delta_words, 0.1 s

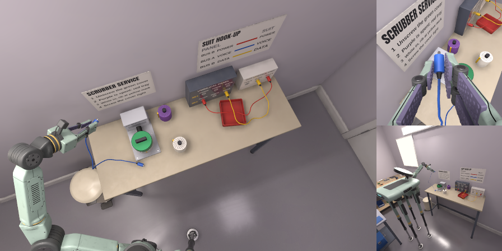R -377 874 285, 46 65 61, 80 0 -60, 17. Base. Camera 1268, 0 95 31, 100 0 0

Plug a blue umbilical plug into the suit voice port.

R right 0 tipaway 0 close 16 B498495500
